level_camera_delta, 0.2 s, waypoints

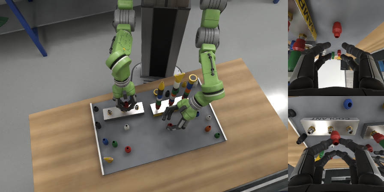R -70 867 383, 7 96 -27, 97 0 22, 12, tips 18 -14 145, 18 14 147, -18 5 146, -18 -5 146. L 125 896 315, -59 77 -25, 39 0 -92, 28, tips 18 22 146, 18 -21 147, -18 -21 147, -18 21 147. Base. Camera 992, 1 89 45, 100 -1 0

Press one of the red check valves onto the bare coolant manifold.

R487504496502500496488t500517492i500472485m500475485r500525485 L500500500500500500501t500500500i500500500m500500500r500500500 B500500500
